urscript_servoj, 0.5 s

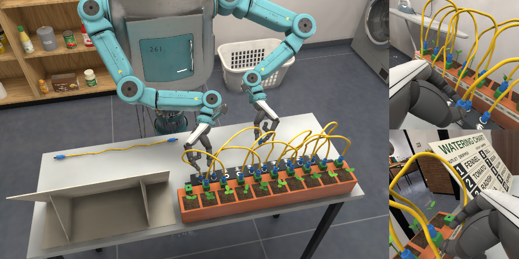R joints 56 -12 -81 66 -16 -104 165, 559 43 124, 81 16 -57, 20 -98 2, 13, tips 15 28 125, 15 68 126, 6 44 74. L joints 51 68 -90 126 -19 -64 170, 478 273 111, 65 -49 -58, -60 -80 0, 3, tips 14 -34 124, 16 -58 125, 7 -45 62. Torso joints 332. Base. Camera 1202 -108 987, -68 13 -72, 20 98 -1
servoj([0.9704, -0.2100, -1.4060, 1.1532, -0.2729, -1.8173, 2.8793]) # right
rq_move(221) # right
set_thumb([0.015, 0.028, 0.125]) # right
set_index([0.015, 0.068, 0.126]) # right
set_middle([0.006, 0.044, 0.074]) # right
servoj([0.8932, 1.1882, -1.5635, 2.1951, -0.3281, -1.1223, 2.9584]) # left
rq_move(248) # left
set_thumb([0.014, -0.034, 0.124]) # left
set_index([0.016, -0.058, 0.125]) # left
set_middle([0.007, -0.045, 0.062]) # left
set_torso([0.332])
set_base([0.000, 0.000, 0.0000])

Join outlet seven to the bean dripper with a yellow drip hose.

servoj([0.8374, 0.0805, -1.4526, 1.7549, -0.3724, -1.9675, 2.7025]) # right
rq_move(227) # right
set_index([0.015, 0.065, 0.125]) # right
set_middle([0.006, 0.043, 0.074]) # right
servoj([0.8933, 1.1876, -1.5634, 2.1955, -0.3278, -1.1238, 2.9578]) # left
rq_move(255) # left
set_thumb([0.016, -0.052, 0.118]) # left
set_index([0.019, -0.040, 0.118]) # left
